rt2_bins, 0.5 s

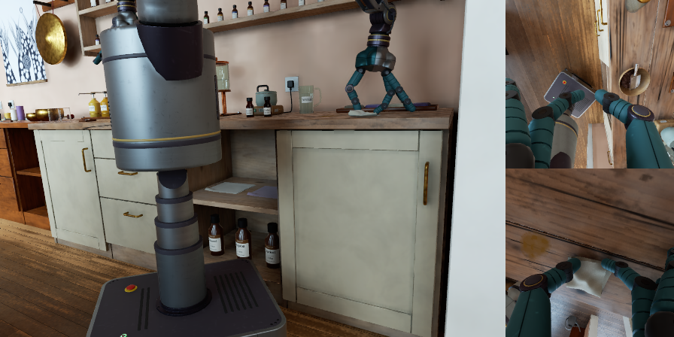R 797 75 933, -13 9 -99, 86 -49 -16, 47, tips 0 -36 231, 37 163 207, 0 39 233, -37 164 207. L -119 602 1176, 0 1 -100, 79 61 0, 22, tips 0 27 232, 37 -160 210, 0 -24 234, -37 -164 207. Camera -14 -1203 992, 24 95 -20, 97 -25 -5

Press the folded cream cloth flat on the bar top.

0 125 130 127 128 128 128 253 128 133 128 128 124 131 128 119 127 128 121 134 128 128 128 128 128 128 227 128 128 128 128 128 128 128 128 128 128 128 128
